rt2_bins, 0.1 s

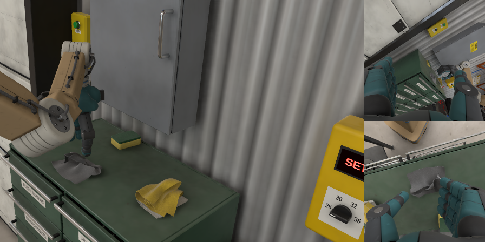R 528 -446 108, 0 -2 -100, 87 50 -1, 80, tips 0 -56 180, 43 50 184, 14 50 184, -14 50 184, -43 50 184. L 646 133 100, 42 -91 -3, -44 -23 87, 156, tips 0 96 180, 43 -93 184, 14 -93 184, -14 -93 184, -43 -93 184. Camera -474 -667 634, 91 -8 -40, -4 -99 9

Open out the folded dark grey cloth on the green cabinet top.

0 128 128 128 128 127 87 158 128 130 128 128 125 128 128 125 128 128 125 128 128 125 128 128 128 128 128 128 128 0 128 128 128 128 128 128 128 128 128 128 128 128 128 128 128
